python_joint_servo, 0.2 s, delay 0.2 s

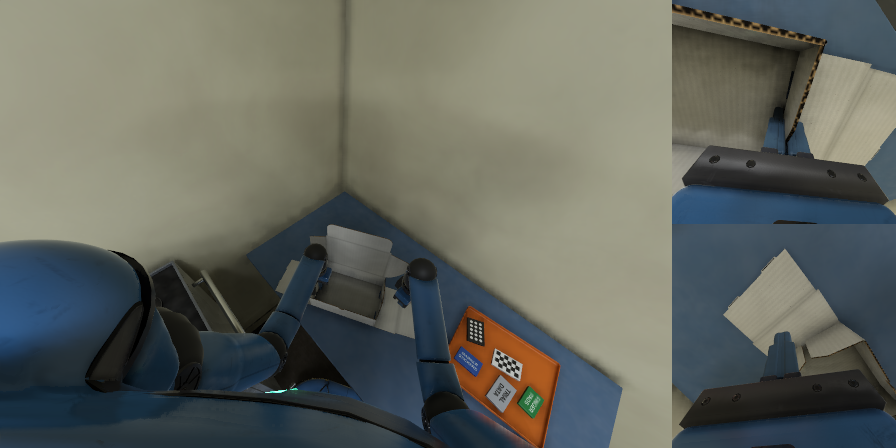R joints -15 9 93 1 -102 -43, 473 -105 88, -1 2 -100, -85 53 2, 0. L joints -1 8 81 0 -89 -1, 480 211 15, 0 0 -100, 3 100 0, 7. Torso joints 771. Base. Camera 100 21 893, 61 19 -77, 30 -95 0
right.servo_j([-0.264, 0.153, 1.620, 0.022, -1.778, -0.750])
right.gripper.move(0.000)
left.servo_j([-0.009, 0.131, 1.420, 0.001, -1.548, -0.017])
left.gripper.move(0.007)
torso.move(0.771)
base.move(0.000, 0.000, 0.000)

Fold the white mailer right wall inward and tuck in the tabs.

right.servo_j([-0.169, 0.129, 1.635, 0.029, -1.770, -0.559])
left.servo_j([-0.005, 0.130, 1.385, 0.003, -1.518, -0.021])
left.gripper.move(0.000)
torso.move(0.770)
